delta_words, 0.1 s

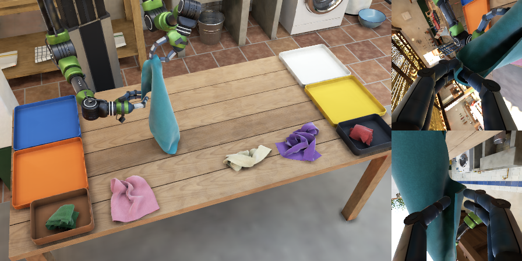R -241 1099 1192, 62 23 75, -77 4 63, 22, tips 0 -19 145, 12 19 147, -12 19 147. L -173 887 1197, -82 41 -40, 53 80 -27, 0, tips 0 8 147, 12 -4 148, -12 -6 148. Base. Camera 1393, 0 74 67, 100 0 0

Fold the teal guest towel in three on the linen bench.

R right 0 close 9t500505500i500495500m500495500 L right 0t500488495i500509496m500508496 B500500500
